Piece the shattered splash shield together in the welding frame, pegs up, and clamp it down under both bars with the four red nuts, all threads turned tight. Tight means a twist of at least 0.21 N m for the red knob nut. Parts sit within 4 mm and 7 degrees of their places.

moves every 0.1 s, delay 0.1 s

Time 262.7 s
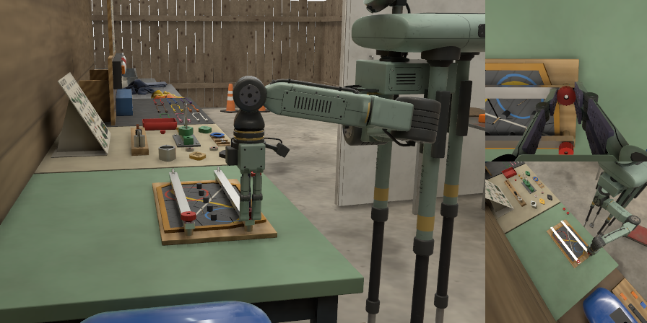C513 R503593537500600500509500400028e592547548

R501500501499558500500e500506499
R500500501500557500500e500501500
R500500501500558500500e500494501
R500500501500556500500e501495501
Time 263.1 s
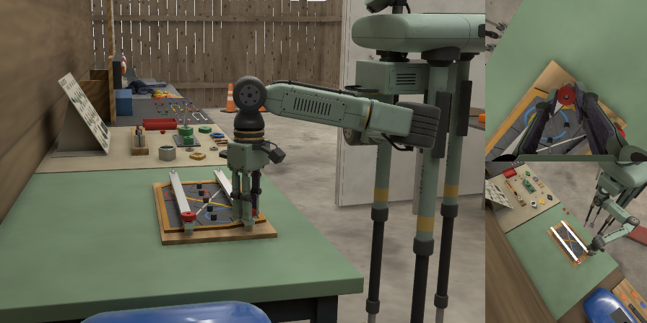C513 R503593537500600500430500428028e591550547

R500501500500549500500
R500501500500543500500e500505499
R500500500500535500500
R500500501500527500500
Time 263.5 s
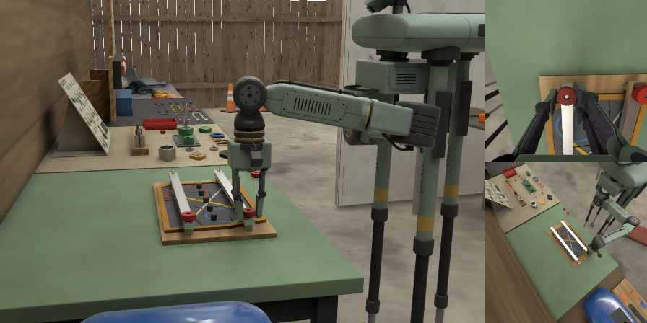C513 R504593537500600500401500488029e592549547

R500500502500516500500
hold
R500500502500502500500
hold
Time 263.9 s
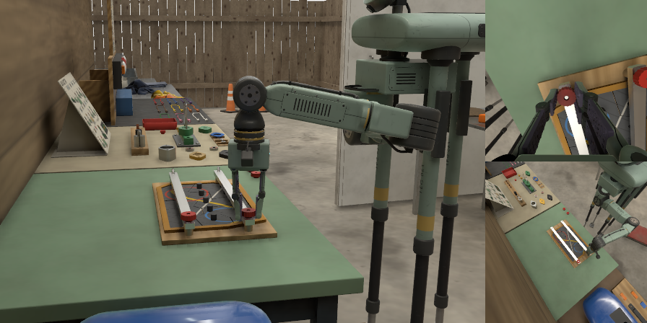C513 R503593536500600500400500507028e591551547

R500500502500503500500
R500500502500511500500
R500500502500520500500e499500500
R500500503500522500500e500493501
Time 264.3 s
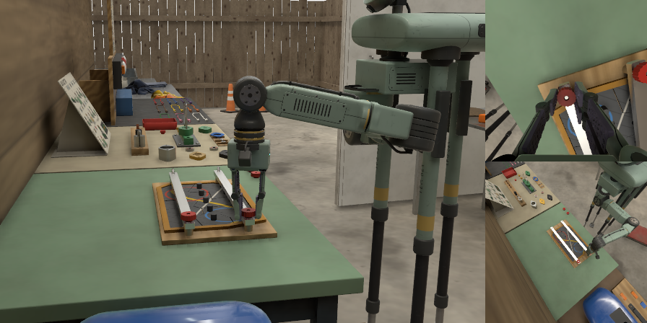C513 R503593536500600499401500517028e591551547

R500501503501519499500e501488502
R501501503501512499500
hold
hold
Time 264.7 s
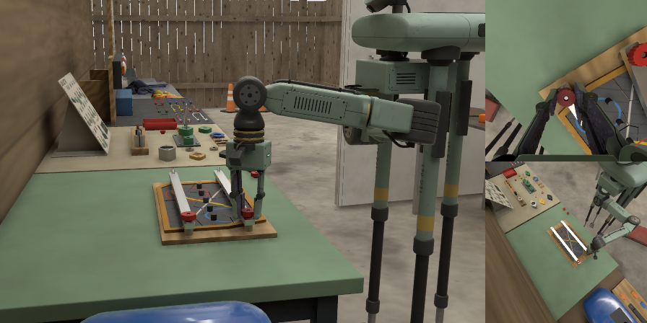C513 R503593536499600499407500535028e592548547

R500500500500500500500
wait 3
R500500501500500500520
hold
hold
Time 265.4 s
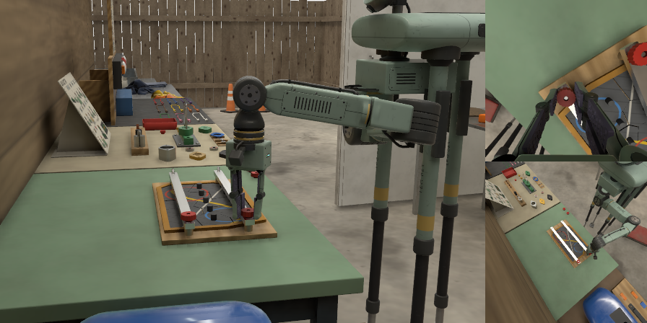C513 R503593536499600499407500536030e592548547

hold
R500500499
hold
hold
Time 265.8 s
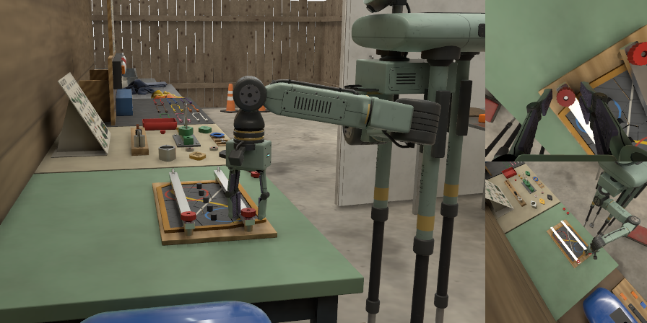C513 R503593536499600499407500536048e592548547

hold
R501493502500502500500
R501487504
R501486506500499500500
R500490510500494499500
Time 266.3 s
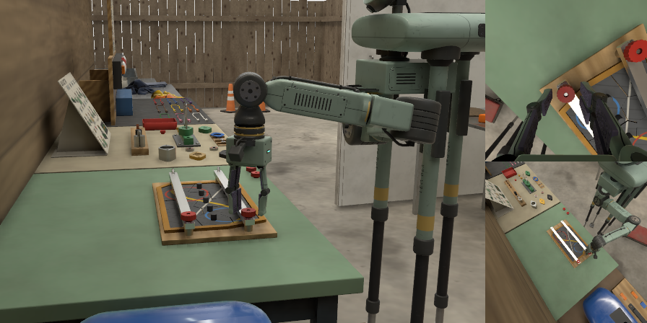C513 R503590537499600499407500537048e592547548

R501494523501484499500e501491502
R501498537501474500500e504489503
R502500548500465500500e504488503
R502500557500460500500e502484504
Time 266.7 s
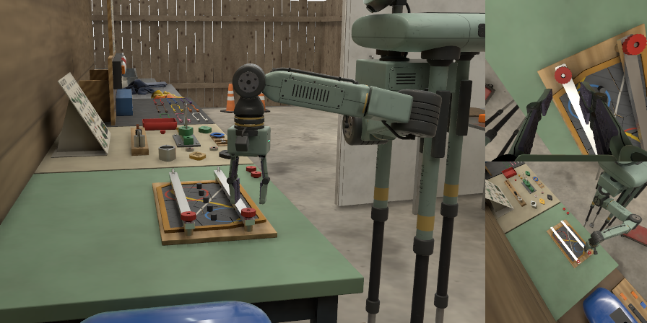C513 R504587547500600500401500515048e593543548

R502500559500459500500e498479506
R502500560501458500500e495478507
R502500561501457500500e490483505
R501500559501458500500e484491502
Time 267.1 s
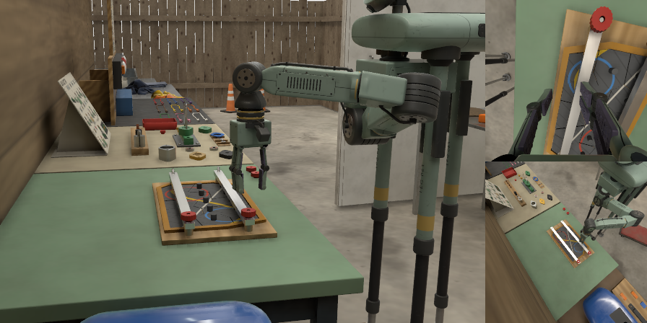C513 R505587572500600499411500455048e592534551

R501500559501458500500e479499499
R502500560501458501500e471505499
R502500559501459500500e468499502
R502500560501458500500e463496505
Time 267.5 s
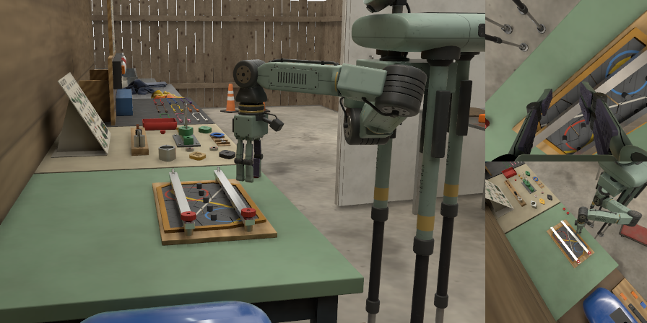C513 R506587598500600499455499411048e583532552

R501500560501458500500e456499507
R501500559501458500500e453501509
R502500560501457500500e446505513
R502500558501458501500e446505518
